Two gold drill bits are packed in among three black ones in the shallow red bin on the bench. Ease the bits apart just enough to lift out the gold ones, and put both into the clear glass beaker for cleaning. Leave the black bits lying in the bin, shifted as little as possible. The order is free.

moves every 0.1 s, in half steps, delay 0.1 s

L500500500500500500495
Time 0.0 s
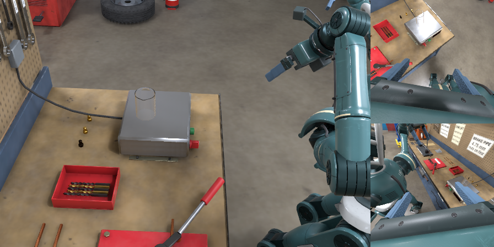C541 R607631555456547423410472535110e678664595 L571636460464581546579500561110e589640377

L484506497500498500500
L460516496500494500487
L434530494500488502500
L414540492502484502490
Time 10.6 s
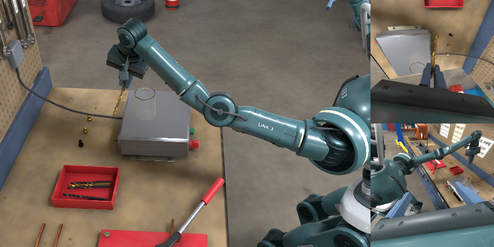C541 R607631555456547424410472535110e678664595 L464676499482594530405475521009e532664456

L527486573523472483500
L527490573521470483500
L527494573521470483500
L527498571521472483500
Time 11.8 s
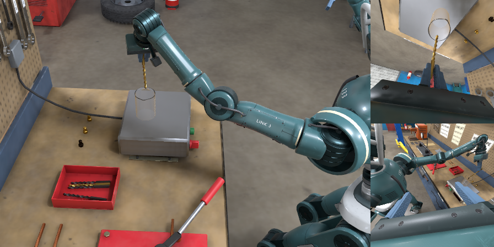C541 R607631555456547424410472535110e678664595 L475673528488585552403500477009e534668466

L505564495492500499500
L503568492490500496500
L504570490490500496500
L504568490490500496500
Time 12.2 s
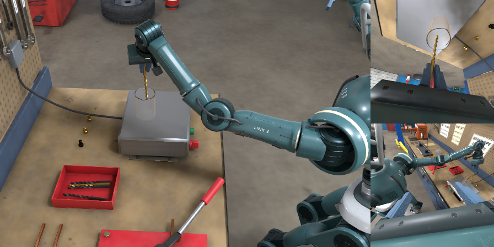C541 R607631555456547424410472535110e678664595 L476684527489588547403500477009e533677464

L503560492492500499500e499542496
L503550494494500499500
L503536496496500499500
L501522496
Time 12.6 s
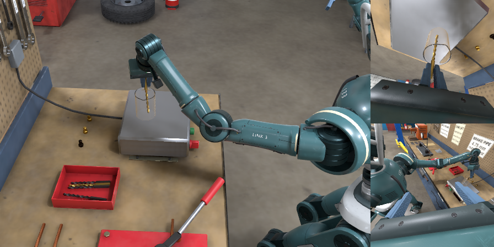C541 R607631555456547424410472535110e678664595 L476697526490590542403500477009e532686462

L500508500
L500504500500500500515
L500500500500500500504
L500500500
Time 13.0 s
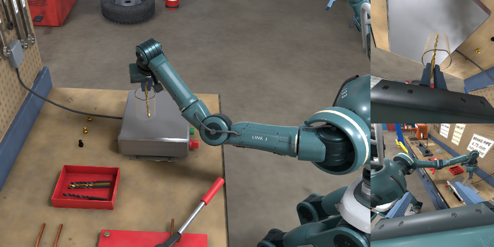C541 R607631555456547424410472535110e678664596 L476700526490591541403500477009e532688461

hold
hold
hold
L499482484495508503503
L497464467489516508500
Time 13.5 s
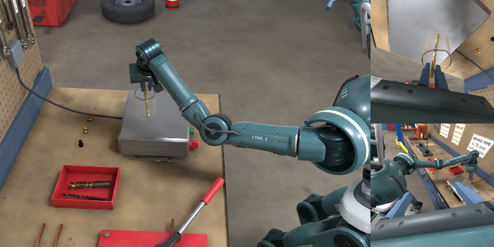C541 R607631555456547424410472535110e678664596 L476700526490591541403500477013e532688461

L489460452484524512500
L484472445479528515500
L480484438479528515500
L478490438479530515500
